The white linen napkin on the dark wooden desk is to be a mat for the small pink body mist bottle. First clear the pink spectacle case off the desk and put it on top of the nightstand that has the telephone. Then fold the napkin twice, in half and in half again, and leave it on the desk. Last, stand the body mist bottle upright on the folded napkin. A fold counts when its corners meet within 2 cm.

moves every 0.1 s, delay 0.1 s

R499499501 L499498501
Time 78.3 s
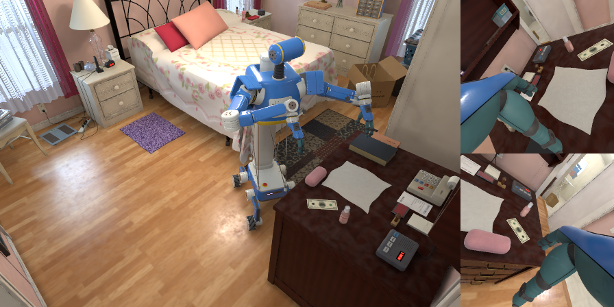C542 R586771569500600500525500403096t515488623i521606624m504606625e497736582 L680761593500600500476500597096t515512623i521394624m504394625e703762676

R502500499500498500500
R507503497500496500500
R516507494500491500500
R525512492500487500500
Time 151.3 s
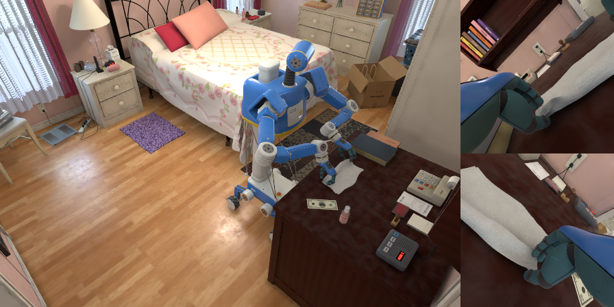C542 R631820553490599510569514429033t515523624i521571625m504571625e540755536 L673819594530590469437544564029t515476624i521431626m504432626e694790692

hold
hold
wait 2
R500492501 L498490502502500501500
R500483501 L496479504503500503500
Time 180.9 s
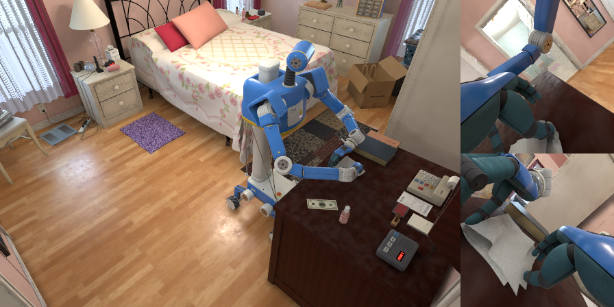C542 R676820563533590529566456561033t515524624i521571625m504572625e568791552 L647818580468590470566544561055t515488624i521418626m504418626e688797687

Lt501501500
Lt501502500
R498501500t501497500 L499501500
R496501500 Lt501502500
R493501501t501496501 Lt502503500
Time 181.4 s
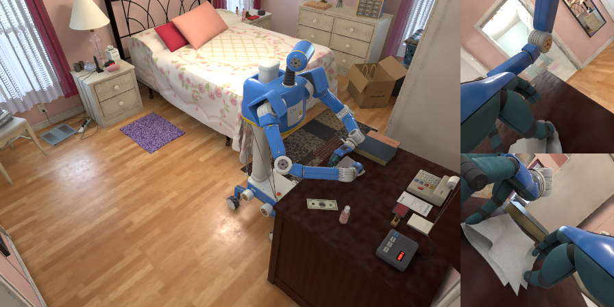C542 R676820563532590529566457561032t515524624i521571625m504572625e568791552 L647818580468590471566543561054t514487624i521418626m504418626e689797687

R492501501t501495501
R492501501t501494501
R492501500
R493501500t501493501
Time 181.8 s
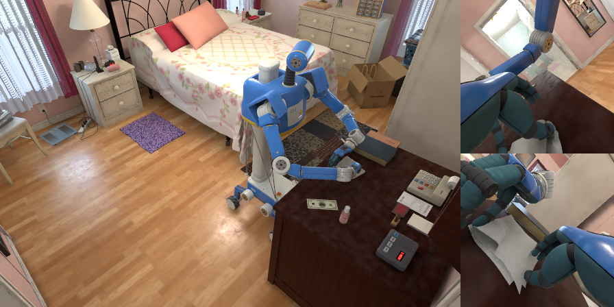C542 R673820563533590529566456561032t515525624i521571625m504572625e565792552 L647818580468590471566543561055t515488624i521418626m504418626e689797687

Lt501504501
Rt501493501
Rt501493501
Rt501492501 Lt502504500
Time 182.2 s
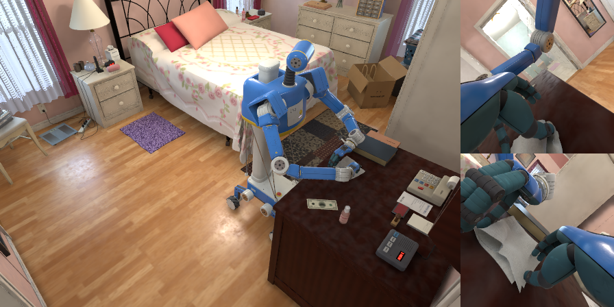C542 R672820563533590529566456561033t515524624i521571625m504572625e564792552 L647818580468590470566543561055t515488625i521418626m504418626e689797687

hold
R496501501
R494501502
R493502503t501492501 Lt502505500
R493502503
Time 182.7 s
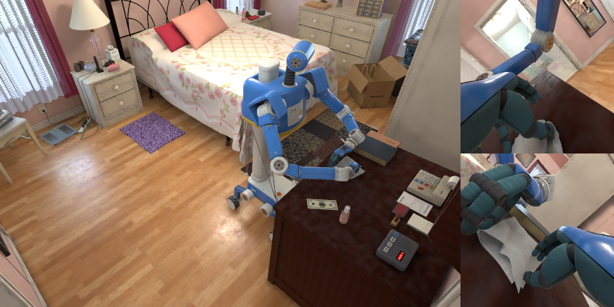C542 R671819563533590529566456561034t515523624i521571625m504572625e562792552 L647818580468590471566543561055t515488624i521418626m504418626e689797687

hold
hold
hold
Rt501493502
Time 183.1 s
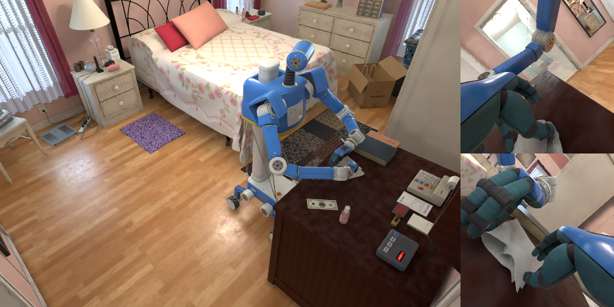C542 R670819564533590529566456561035t515522624i521571625m504572625e561792552 L647818580468590470566543561055t515488624i521418626m504418626e689797687

hold
Lt502505500
L499498500
L499493501
Rt502493500 L498485502
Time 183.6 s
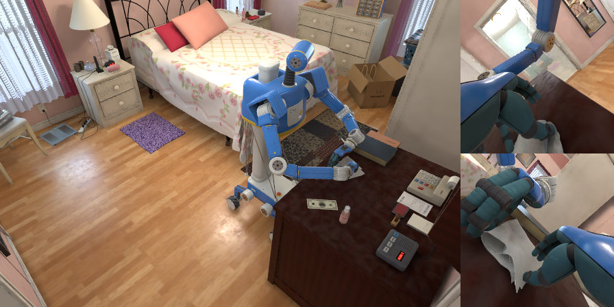C542 R669819564533590529566456561034t515522625i521571625m504572625e561792552 L647818580468590471566543561058t516491624i521418626m504418626e689797687

L497476503t499500500
L497474503t499497500
L497477503t498496500
Rt501494500 L497485502t499497500
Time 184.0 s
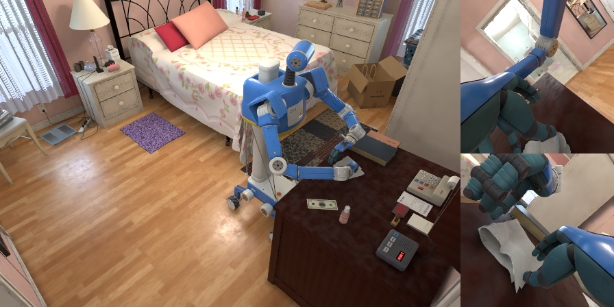C542 R670819564533590529566456561034t515522625i521571625m504572625e561792552 L646809581468590471566544561058t516491624i521418626m504418626e691795687

hold
hold
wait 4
L500500500
hold
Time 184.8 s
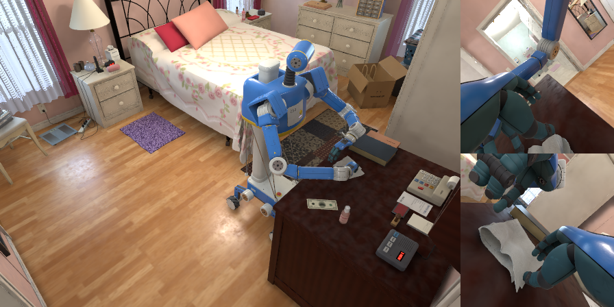C542 R670819564533590529566456561034t515522624i521571625m504572625e561792552 L646807582468590471566544561056t515489624i521418626m504418626e692793686

hold
L500499500
L502499496498500498500
L505500492496500496500
L508501485493500493500
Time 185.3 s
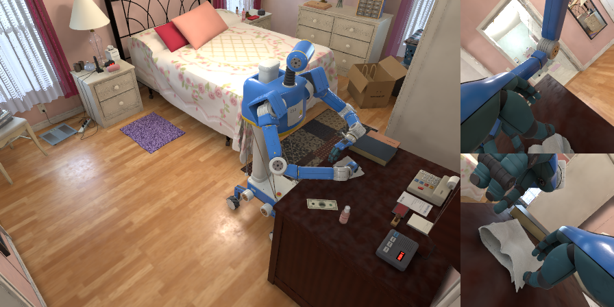C542 R670819564533590529566456561034t515522624i521571625m504572625e561792552 L646807581468590470567544560056t515489624i521418626m504418626e692794686

Rt501494501 L512502480491500490500
L513502477489500489500
L513503478489500489500
L509506483492500492500
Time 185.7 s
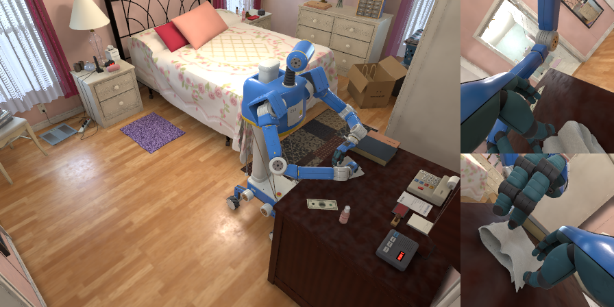C542 R670819564533590529566456561034t515522624i521571625m504572625e561792552 L651808573479589459572542555056t515489624i521418626m504418626e691793682

L506508489495500495500
L503512495
L500513499
L499512501
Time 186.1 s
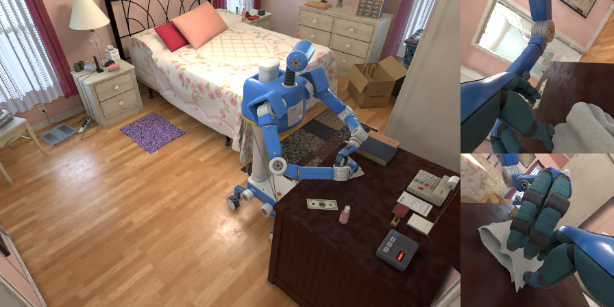C542 R670819564533590529566456561034t515522624i521571625m504572625e561792552 L654811567486587452575541552056t515489624i521418626m504418626e690795680

L498509502
L497508503
Rt500495501 L496507503
L496506503
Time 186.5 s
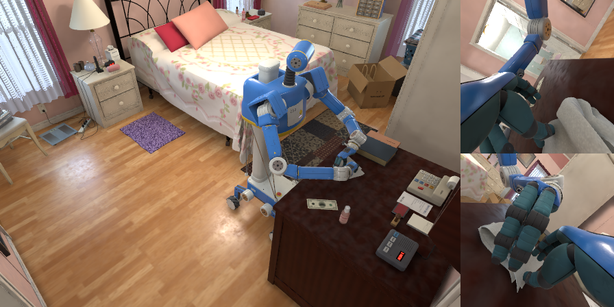C542 R670819564533590529566456561034t515522624i521571625m504572625e561792552 L654816568486587452575541552056t515489624i521418626m504418626e688797681

L497505503
L498502503
Rt501494501
hold
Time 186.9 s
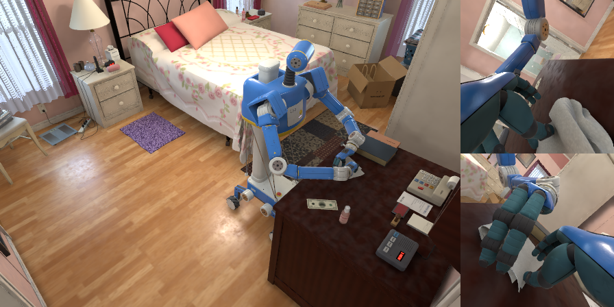C542 R669819564533590529566456561034t515522624i521571625m504572625e561792552 L653818569486587452575541552056t514489624i521418626m504418626e687798683

L500500500
Lt502500500
L499500501
L499500502
L498500503t502501500
L498500504
